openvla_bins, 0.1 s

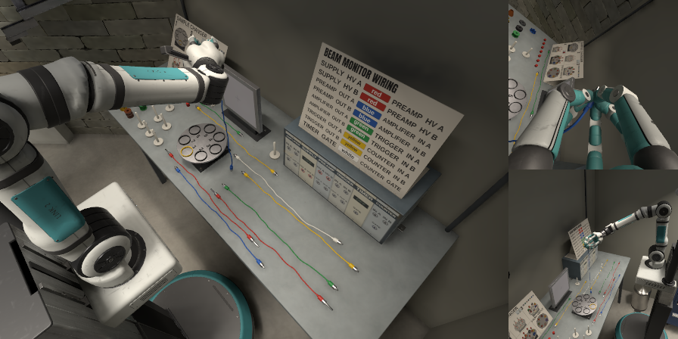R -148 -337 859, -20 -61 77, 96 -28 3, 7, tips 0 -10 143, 9 -3 143, 5 8 143, -5 14 145, -13 -9 144. Base. Camera 1064, -7 -56 -82

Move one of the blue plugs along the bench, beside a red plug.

133 126 129 129 129 129 0 128 128 128 128 128 128 128 128 128 128 128 128 128 128 128 128 128 128
